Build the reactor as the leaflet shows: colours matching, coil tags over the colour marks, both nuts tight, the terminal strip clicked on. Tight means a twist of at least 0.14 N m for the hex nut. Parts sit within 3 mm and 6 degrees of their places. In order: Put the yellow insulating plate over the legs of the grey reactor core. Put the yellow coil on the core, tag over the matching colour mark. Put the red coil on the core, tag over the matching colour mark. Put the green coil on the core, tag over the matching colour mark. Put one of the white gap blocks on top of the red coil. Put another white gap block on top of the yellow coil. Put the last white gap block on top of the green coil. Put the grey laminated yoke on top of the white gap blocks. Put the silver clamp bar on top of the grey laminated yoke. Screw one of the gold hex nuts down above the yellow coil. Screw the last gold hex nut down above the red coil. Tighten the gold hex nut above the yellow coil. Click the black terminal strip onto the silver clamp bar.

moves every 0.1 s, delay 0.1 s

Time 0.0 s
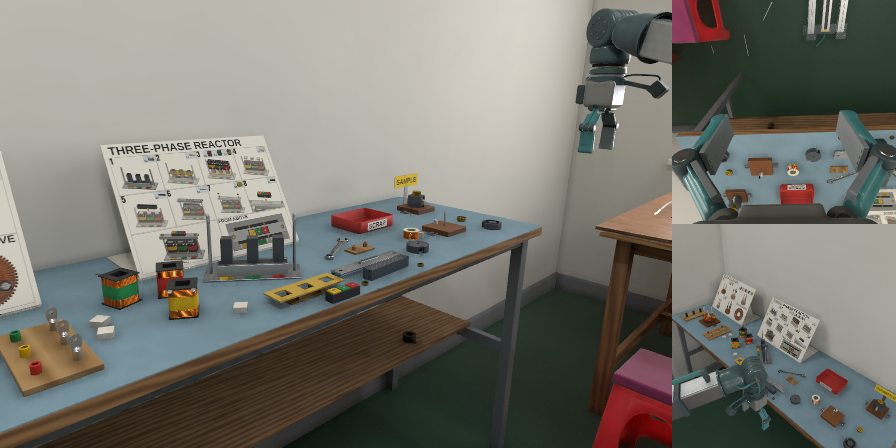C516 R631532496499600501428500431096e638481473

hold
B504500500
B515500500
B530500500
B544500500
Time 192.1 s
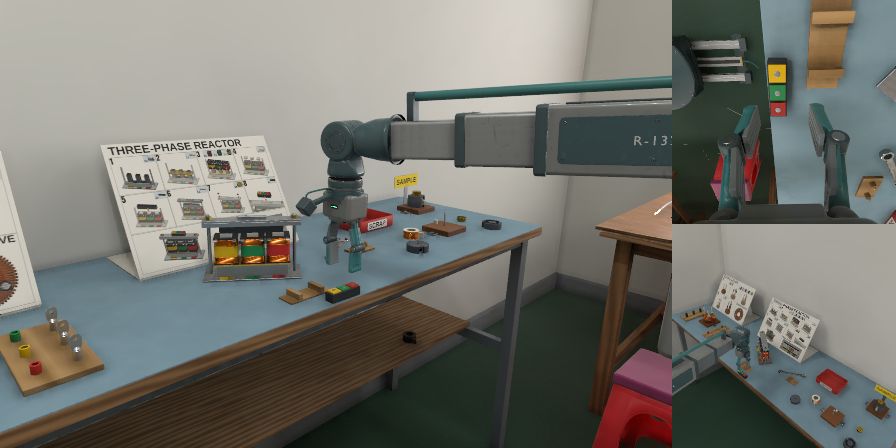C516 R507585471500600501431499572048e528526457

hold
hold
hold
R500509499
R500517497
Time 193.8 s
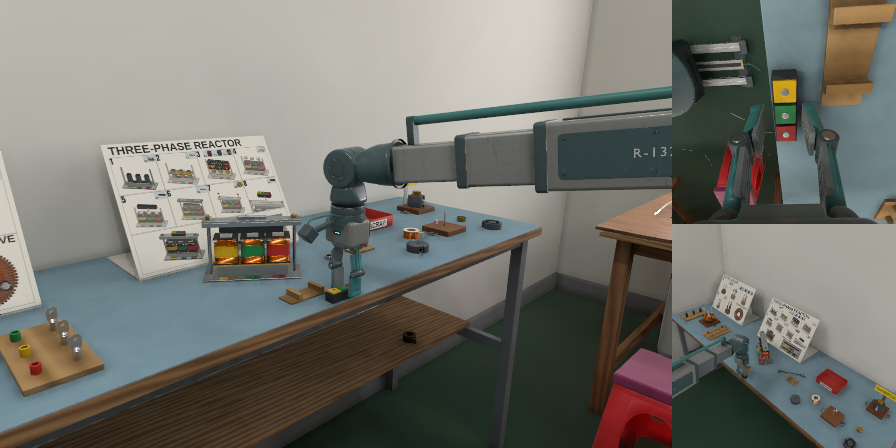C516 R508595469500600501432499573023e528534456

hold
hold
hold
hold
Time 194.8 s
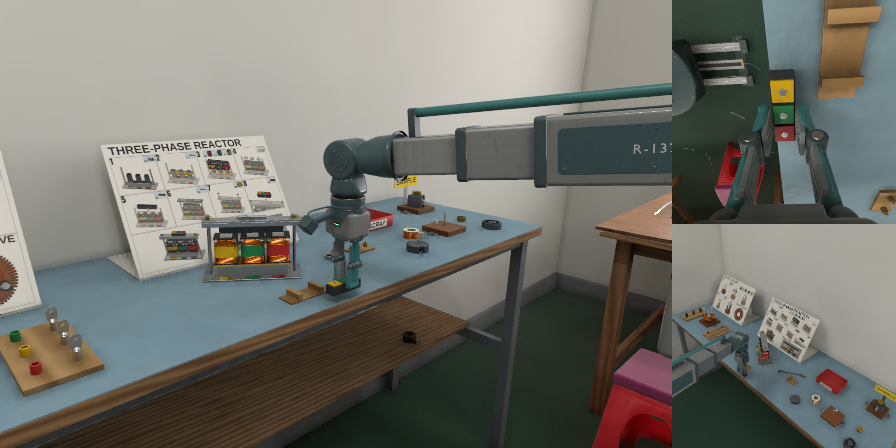C516 R508588469500600501432499573021e528527455

hold
hold
R500498500
hold
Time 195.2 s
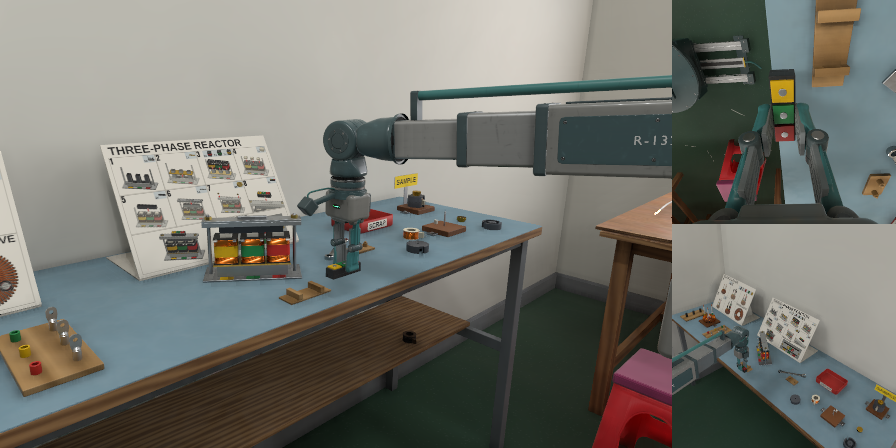C516 R507582470500600501432499573021e528524456

hold
R498487501500502500500
R495474503500504500500
R488460507500508500500
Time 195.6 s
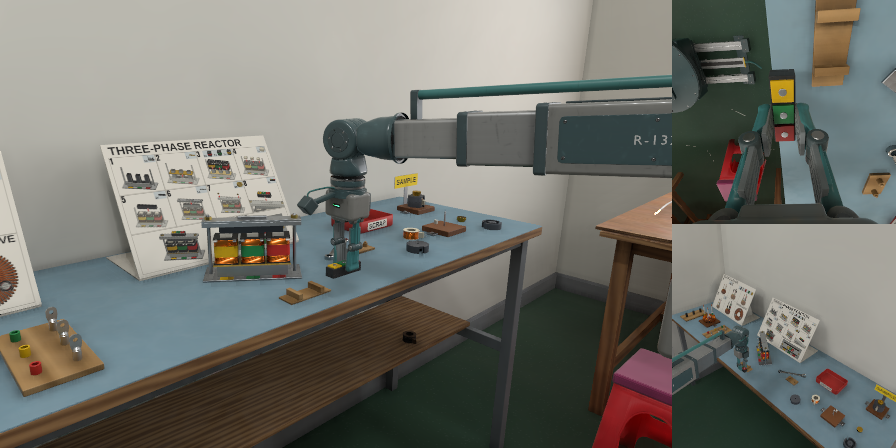C516 R507580470500600501433499574021e528521456

R480454512500511500500
R469454518500514500500
R461458523500516500500
R455463527500518500500
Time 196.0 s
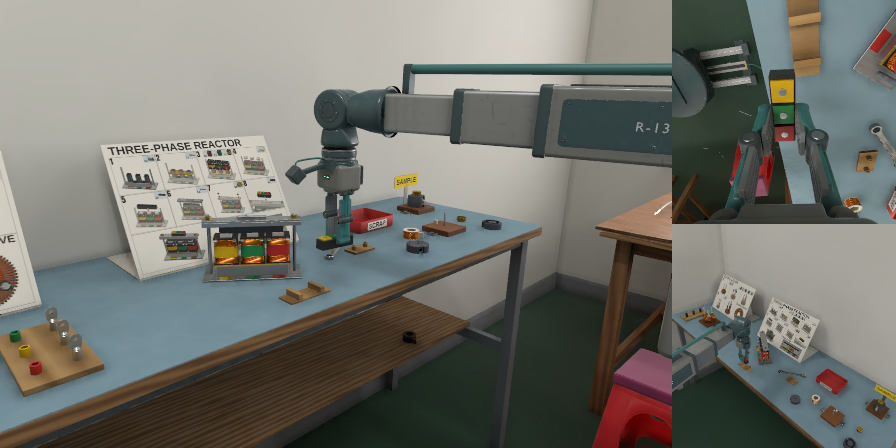C516 R500566474500600501442499582021e519508461

R451469530500518500500
R449474531500519500500
R448479532500518500500
R447484533500518500500
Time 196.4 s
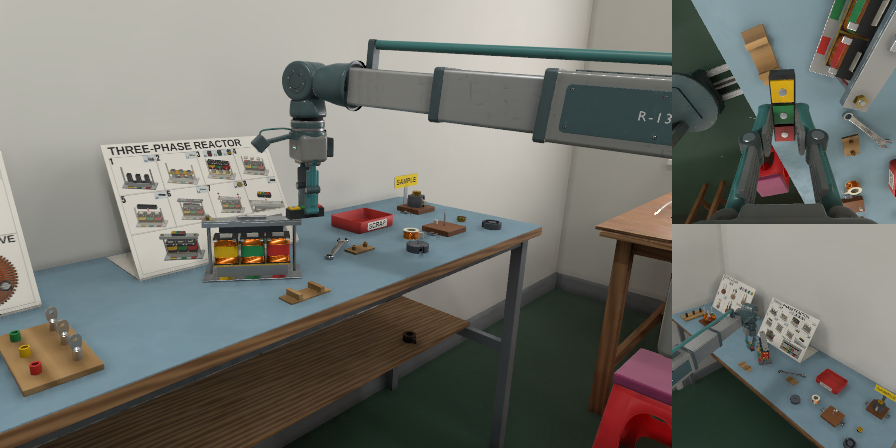C516 R484556483501600501460499592021e503500471

R447489533500516500500
R450495531500514500500
R456500527500511501500
R466508521500508501500
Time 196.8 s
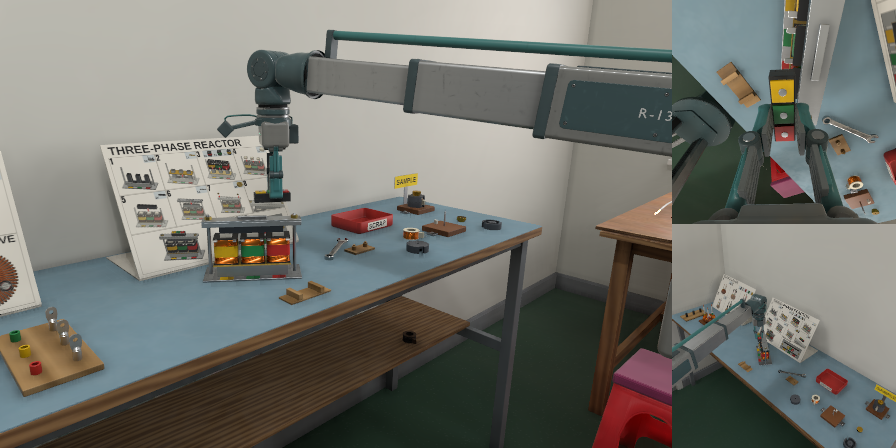C516 R468552494502600501477500597021e486498481

R477514515501505501500
R487513509501503500500
hold
hold
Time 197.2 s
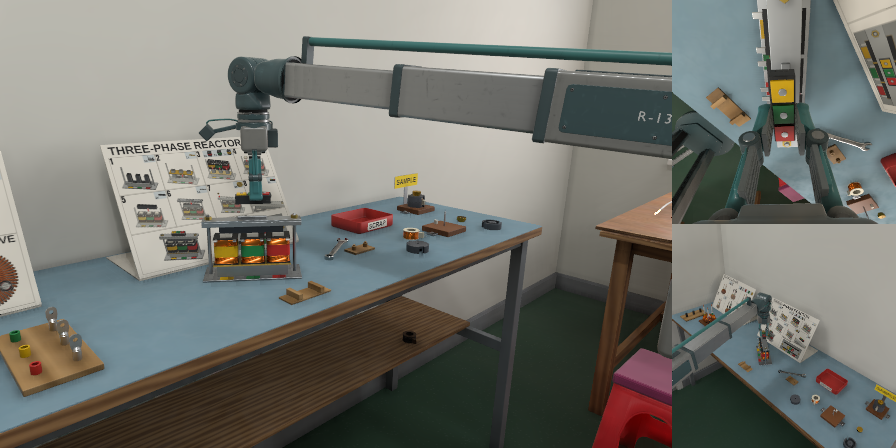C516 R460556499501600501483499599021e481501485

R500501500
hold
hold
R500506500499500500500
R500512500
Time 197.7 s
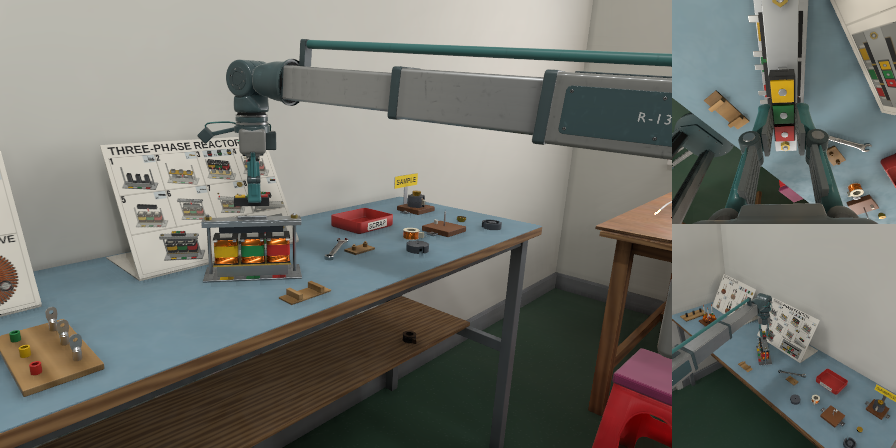C516 R460557499501600501484499599021e481502485

R500515500
R500515499
R500512499
R499510500
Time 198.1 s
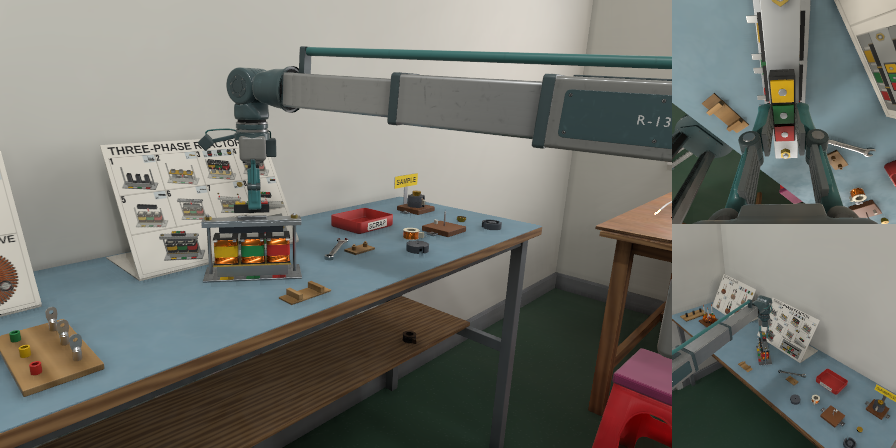C516 R460561499501600500484500599021e481506485

R499509500
R499510501
R500508500
hold
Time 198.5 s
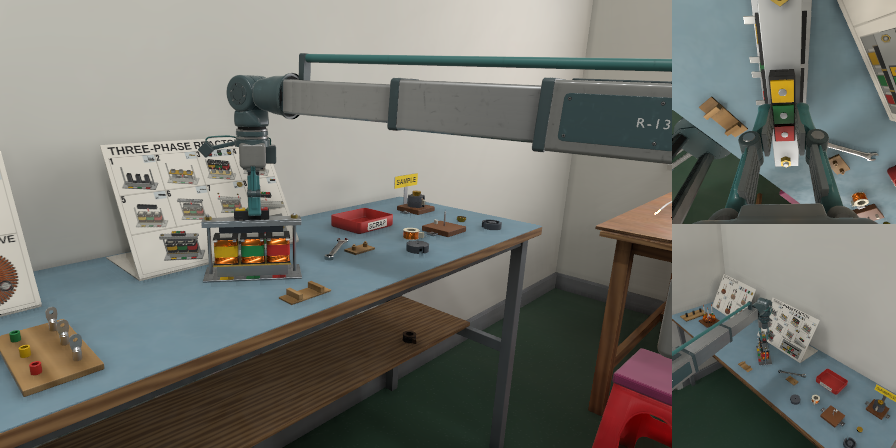C516 R460564499501600501484499599021e480508485

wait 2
R499503500
R499500499
R500499499
R500498499
hold
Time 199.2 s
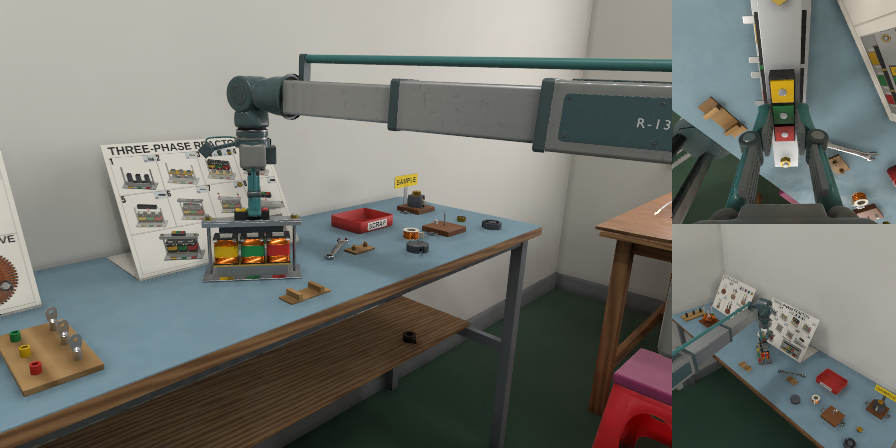C516 R460564499501600501484499599021e481508485

hold
R500498499499500501515
hold
hold
hold
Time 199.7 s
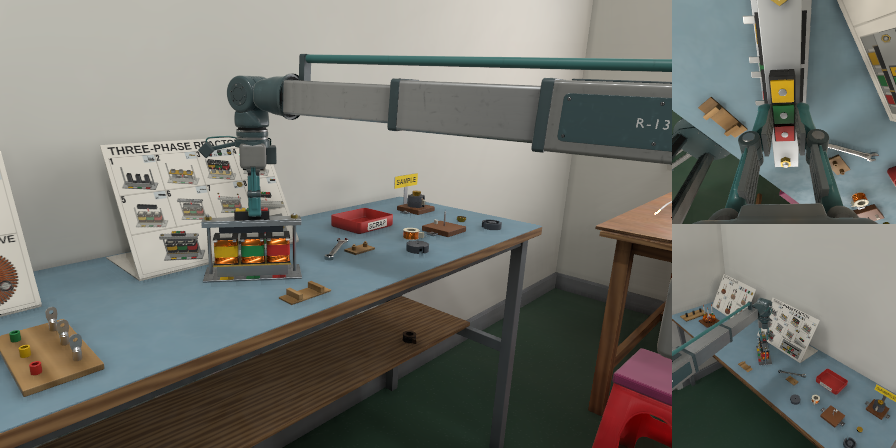C516 R460563499501600500484500599029e481507485

R500499501500500500500
R500500501
hold
hold
R499487500500500500512
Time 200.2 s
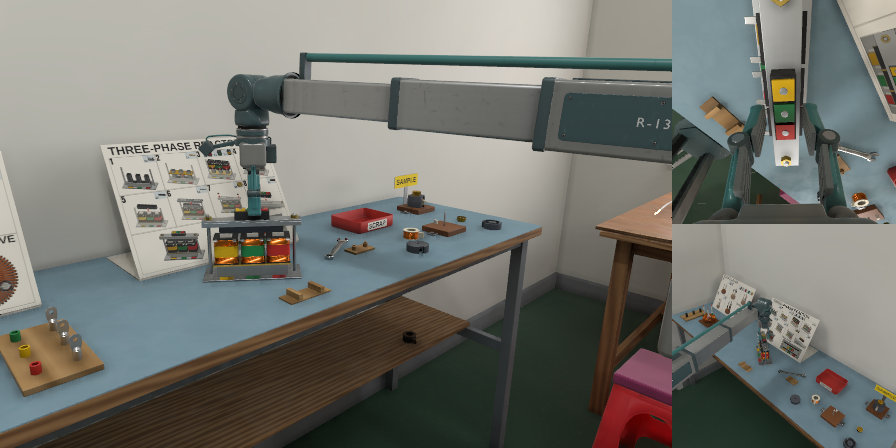C516 R460563499501600500484500599036e481507485

R500473499
R506458496
R515450490
R526453483
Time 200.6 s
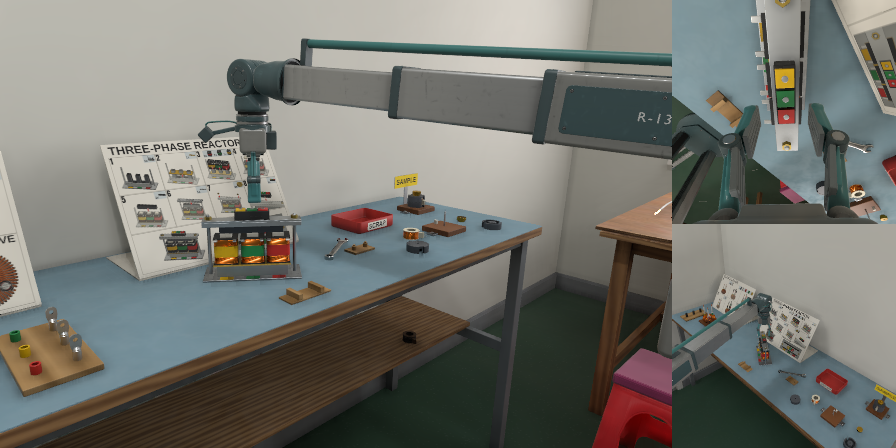C516 R461552498501600500484500599048e482498484

R535460476
R540475474
R539488475
R532502481
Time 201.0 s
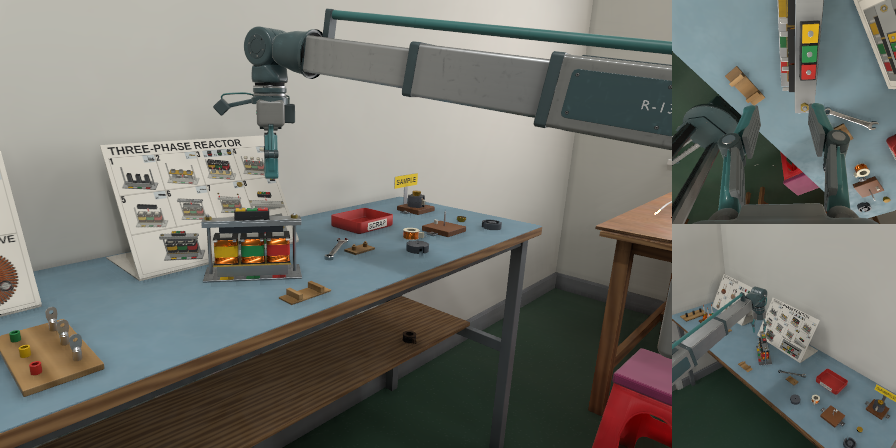C516 R473542490500600501484500599048e494489477

R522510487
R512511493
hold
hold
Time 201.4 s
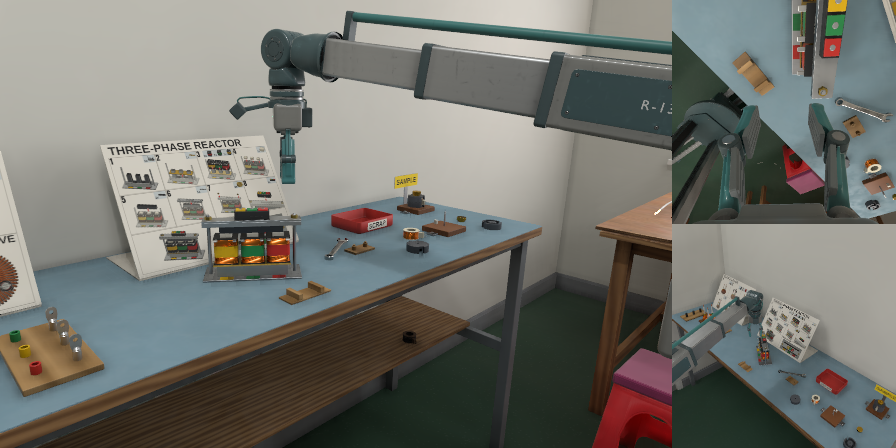C516 R479545487501600500484500599048e500491473

hold
hold
hold
hold
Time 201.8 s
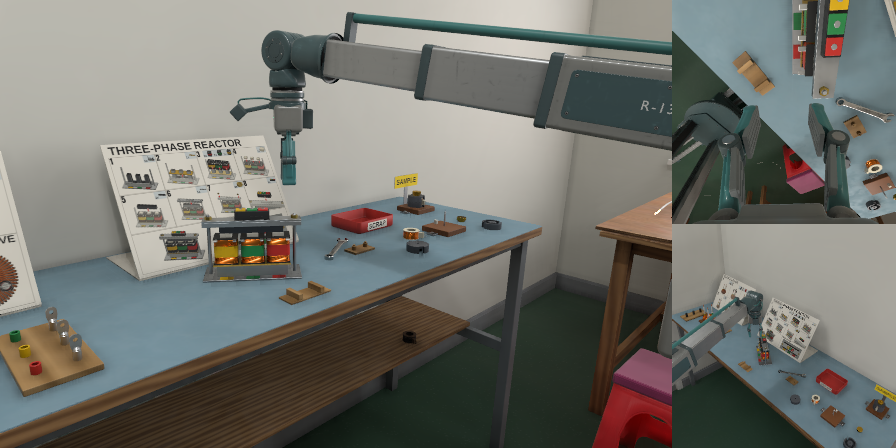C516 R479545487501600500484500599048e500491473

hold
hold
hold
hold
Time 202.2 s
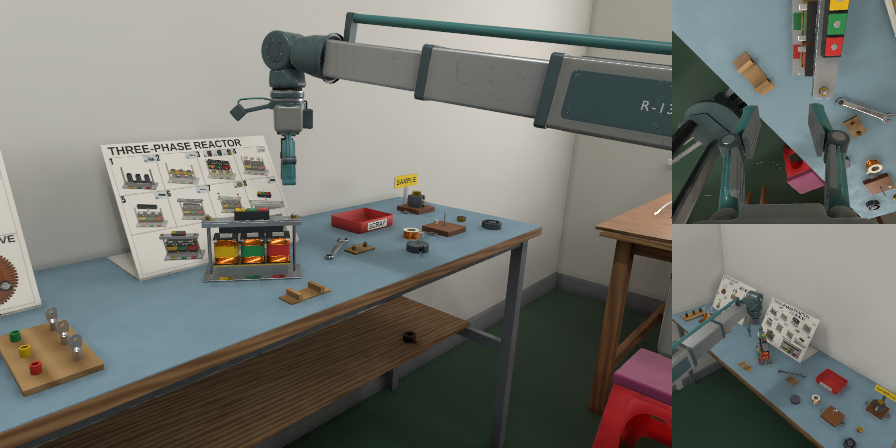C516 R479545487501600500484500599048e499491473

done
